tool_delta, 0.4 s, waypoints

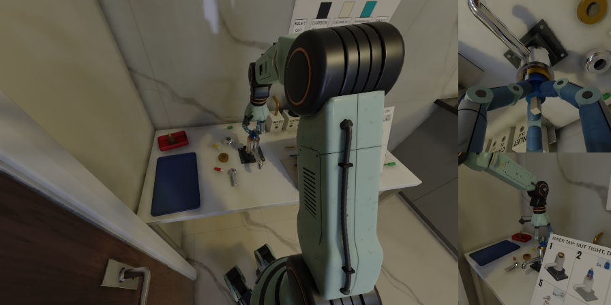R 111 474 550, 3 100 3, -48 -1 88, 16, tips 0 -13 144, 12 9 144, -18 10 146. Base. Camera 632, 0 74 67, 100 0 0

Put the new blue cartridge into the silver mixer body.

R500500494500500500510t500528481i467479470m539478467 B500500500
